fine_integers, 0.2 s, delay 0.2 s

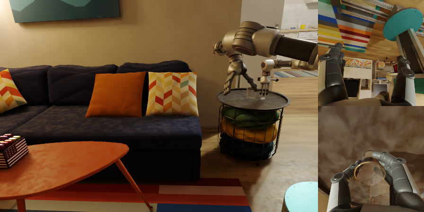R 456 -796 559, 0 0 -100, -13 99 0, 34, tips 0 -29 145, 23 11 144, 0 23 147, -23 13 145. L 482 -6 796, -33 41 -85, -78 -62 0, 126, tips 0 76 145, 23 -74 147, 0 -74 147, -23 -74 147. Base. Camera 276 1058 1109, 52 -78 -35, -84 -53 -5
45582,-79570,55881,2055,-31332,29,3388,0,-2871,14524,2303,1096,14410,0,2287,14683,-2303,1338,14478,48154,-551,79598,-25314,12185,7296,12610,0,7575,14486,2303,-7407,14654,0,-7407,14654,-2303,-7407,14654,0,0,0

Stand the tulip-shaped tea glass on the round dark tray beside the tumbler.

45582,-79579,56222,2054,-31339,35,3962,0,-3111,14531,2303,1418,14413,0,2617,14711,-2303,1613,14511,48142,-544,79607,-25313,12185,7298,12610,0,7575,14486,2303,-7407,14654,0,-7407,14654,-2303,-7407,14654,-4,-3,-2
